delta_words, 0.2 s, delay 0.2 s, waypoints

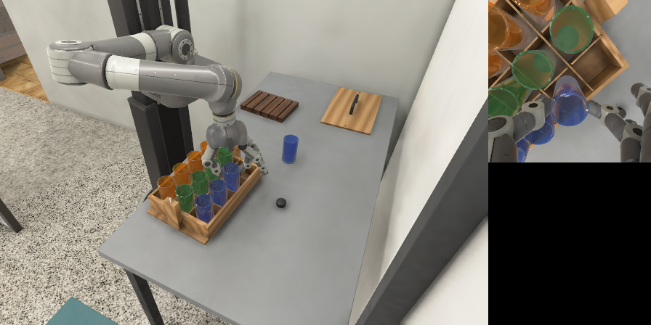R -37 627 687, 7 100 2, 97 -7 21, 44, tips 0 -35 175, 30 94 176, 0 32 177, -30 94 176. Base. Camera 741, 0 66 75, 100 0 0

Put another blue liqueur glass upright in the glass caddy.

R down 12 away 2 tipnear 1 close 15t500525492i500500500m500464486r500500500 B501500500
